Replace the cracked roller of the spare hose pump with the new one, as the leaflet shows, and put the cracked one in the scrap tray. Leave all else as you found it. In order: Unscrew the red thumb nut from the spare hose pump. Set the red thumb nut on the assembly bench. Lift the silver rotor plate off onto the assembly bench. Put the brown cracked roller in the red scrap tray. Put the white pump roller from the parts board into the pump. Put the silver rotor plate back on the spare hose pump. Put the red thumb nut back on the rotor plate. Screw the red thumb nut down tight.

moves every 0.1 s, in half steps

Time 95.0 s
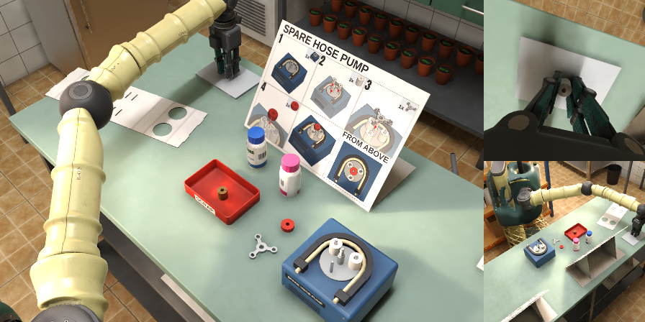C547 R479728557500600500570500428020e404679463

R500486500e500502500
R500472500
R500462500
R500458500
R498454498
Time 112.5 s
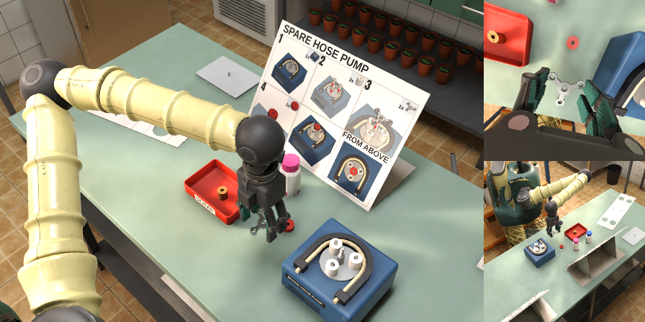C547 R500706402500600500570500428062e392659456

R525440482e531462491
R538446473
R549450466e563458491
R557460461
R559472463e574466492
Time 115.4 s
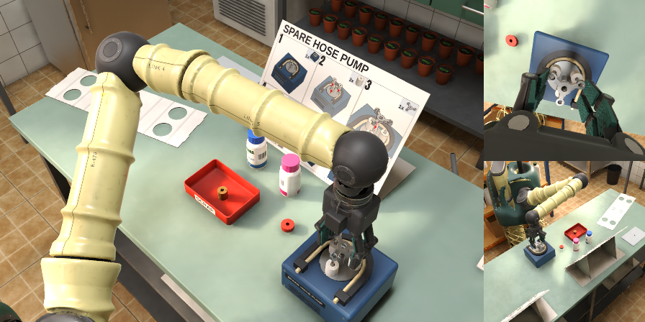C547 R537697379500600500570500428062e438640448

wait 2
R498500498
R496502498
R498506500
R498506500
R498506500
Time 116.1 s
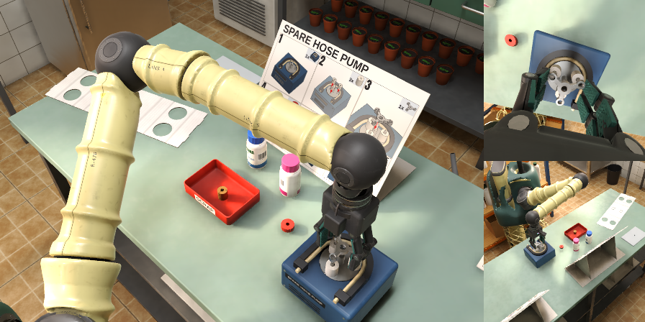C547 R536698379500600500570500428062e437640448

R498506500
R498506500
R498506498
hold
hold
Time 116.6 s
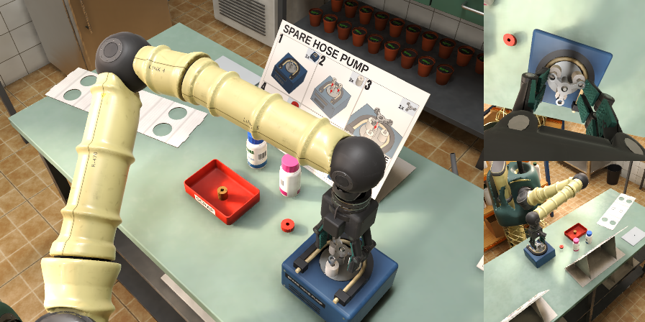C547 R536700379500600500570500428062e437641448

hold
R500502500
R500504500e502508504
R500506498
R498506498
R498506500
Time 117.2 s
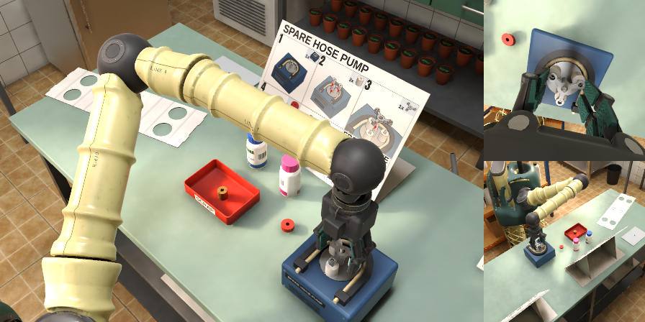C547 R536701379500600500570500428062e438642449

R498506500
R500504500
hold
hold
hold
R498500500
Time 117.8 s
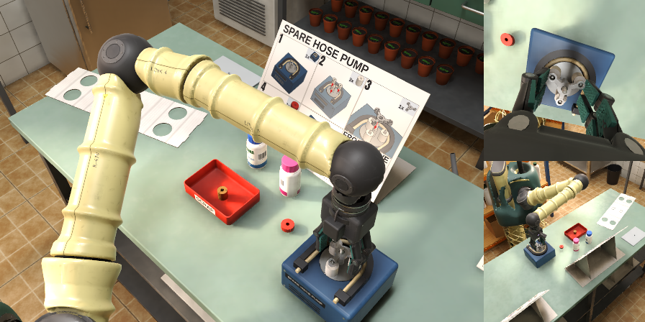C547 R536702379500600500570500428062e438642449

R498504500
R498506500
hold
R498504500
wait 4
R498502500
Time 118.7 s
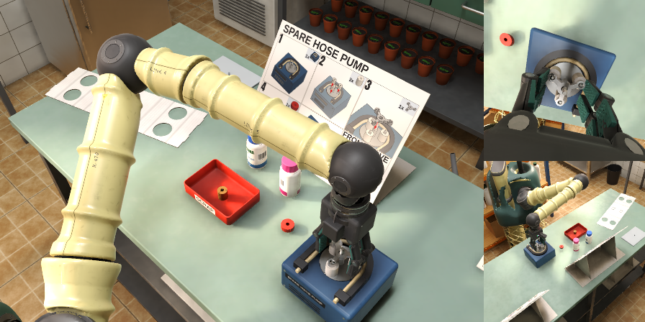C547 R536703379501600500570500428062e438642449

R498500500500500500514
hold
hold
hold
hold
hold
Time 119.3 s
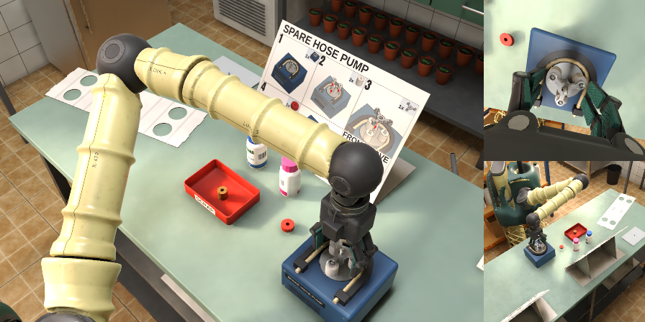C547 R536703379501600500570500428076e437642449

R500488500e502500502
R500476500
R500468500
R496464500e494490495
R491460509500496500500
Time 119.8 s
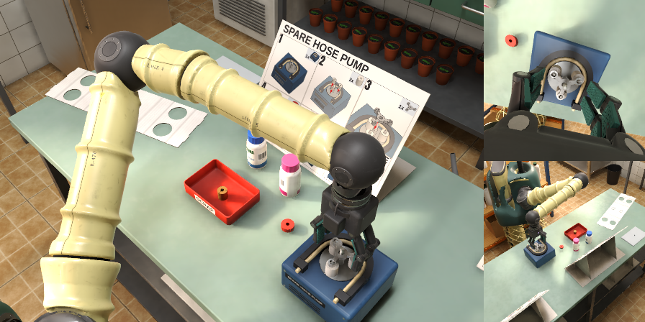C547 R536697380501600500569500428076e437640448

R486460521500490500500
R479470534500482500500e460490499
R471486543500474500493
R468498553500472500500e442498505
R465500557500472500488
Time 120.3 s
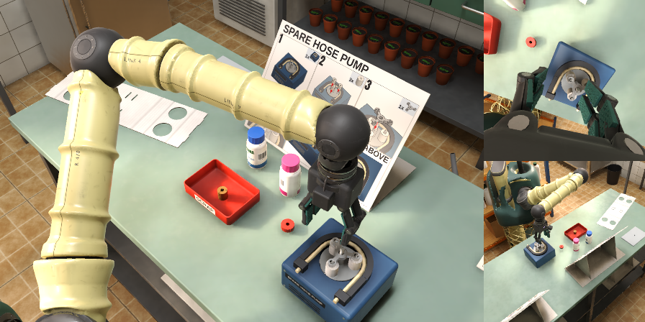C547 R531691388501600500580499440069e425638448

R463500557500472500500e436504503
R461502560500472502495
R461514562500472502500e438510503
R461524562500472500494
R463538557500472500500e442520507
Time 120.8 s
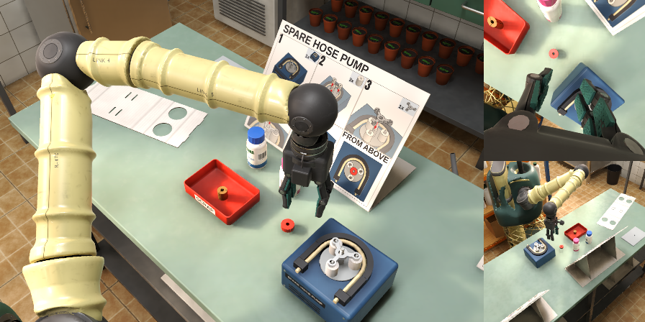C547 R520694405500600500594499465050e408640449

R466544551502472500495
R475550540502472500500e466516505
R484550527500472500500
R492554519500472500500e488512505
R493558513500472500500
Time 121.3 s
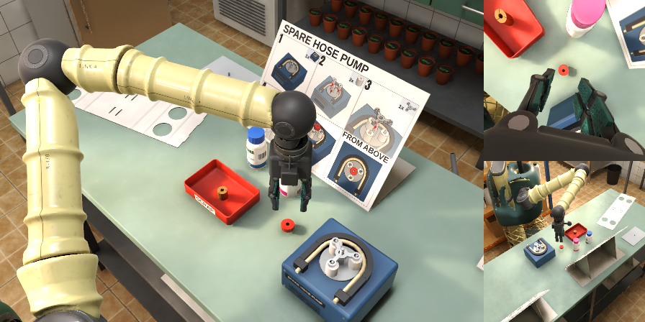C547 R514708415500600500600500491045e399644451

R497556506500474500500e500510504
R496552504502474500500
R498546500502484500500e504512506
R498540498500494500500
R498532500
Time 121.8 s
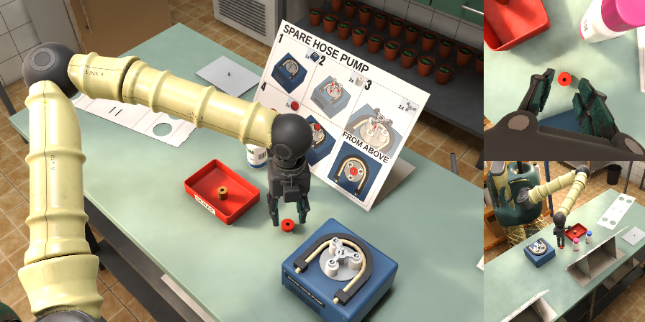C547 R514722416500600500600500508045e400647452

R498524500
hold
hold
R500500500
hold
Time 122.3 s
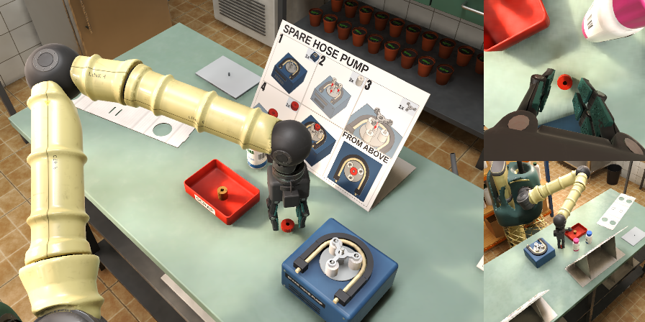C547 R513725416500600500600500508045e400648452

hold
R498498500
Re498506504
hold
hold
hold
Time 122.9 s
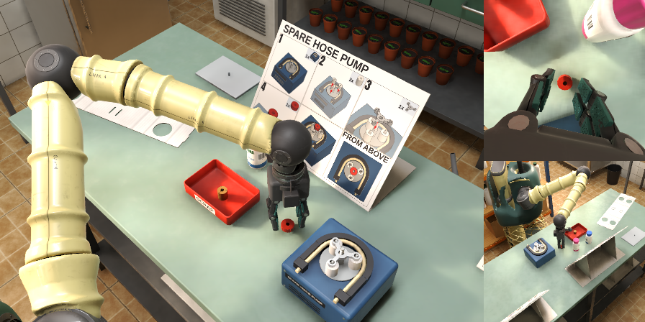C547 R513725416500600500600500508045e400649453

R500508500500500500503
R500516500500500500496
R502522500
R502522500500500500493e504514506
R500522500
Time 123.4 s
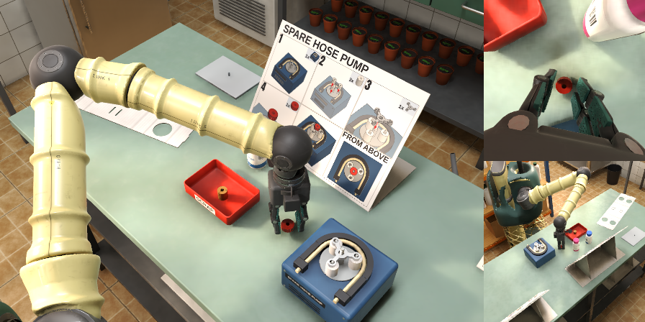C547 R514729416500600500600500508040e401650454

R498518500
R498510500
hold
hold
R500498498500500500478
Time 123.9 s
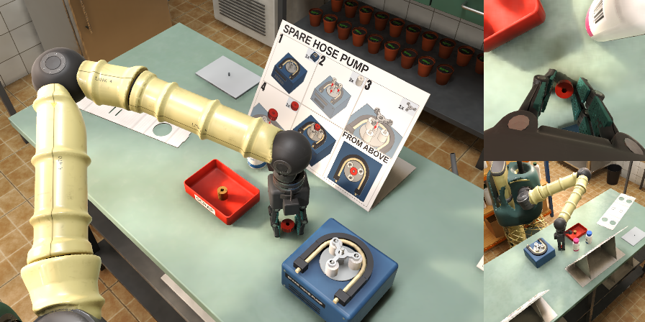C547 R514732417500600500600500508040e401651454

hold
hold
R500500500
hold
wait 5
R498492500
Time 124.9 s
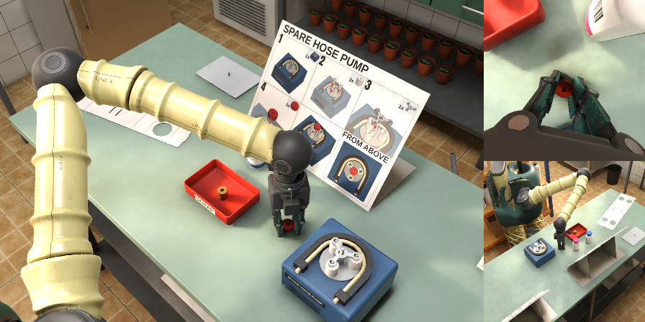C547 R514732416500600500600500508026e402651454

R498482500e494496499
R500474500
R500472500
R500468498e496486494
R500462498
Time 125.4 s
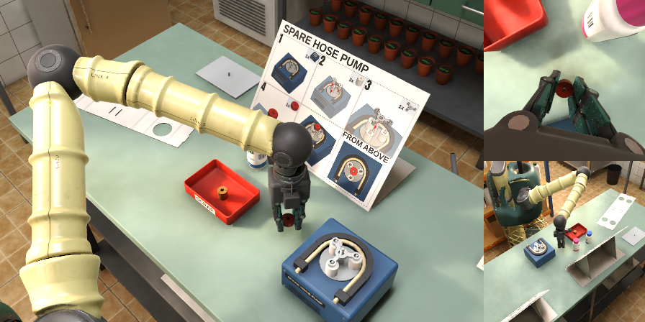C547 R514726416500600500600500508026e401648453

R500458500e493484493
R500454498
R500448498500498500500e493478489
R502444496500492500500
R503442492500482500500e498464482
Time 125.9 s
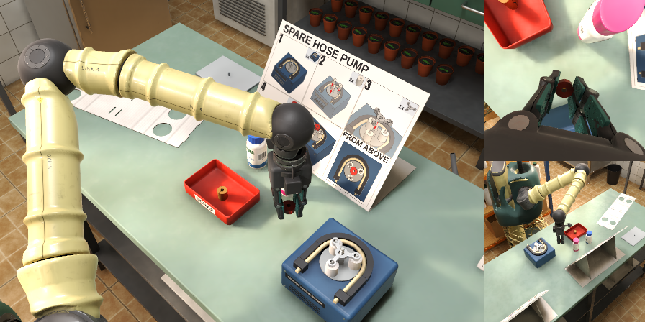C547 R514713416500600500599500511026e399642450

R503444490500472500500
R505446488500468500500e500456474
R507450485500468500500
R512454477500468500500e512454473
R519454466500466500500
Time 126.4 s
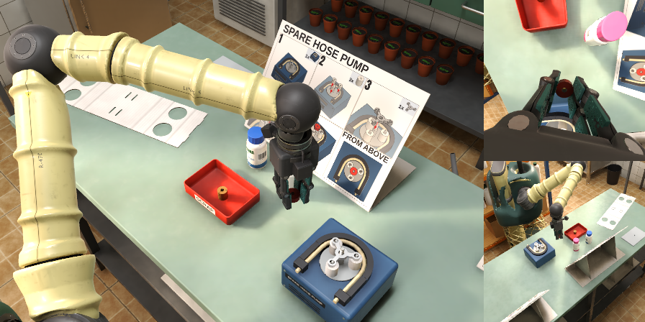C547 R516699412500600500592500538026e400630443

R527458458500466500500e529448467
R530464453500468500500
R530474451500468500500e535454467
R530482449500468498500
R528490451498468498500
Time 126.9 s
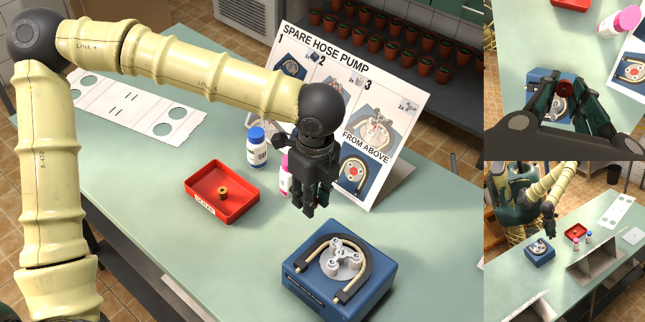C547 R524690400500600501576499564026e409616433

R526494454498466500500e534442449
R526496452500466500500e534426427
R526496450500468500500e533420413
R524496454500468498500e530424407
R523498460500468498500e528430405
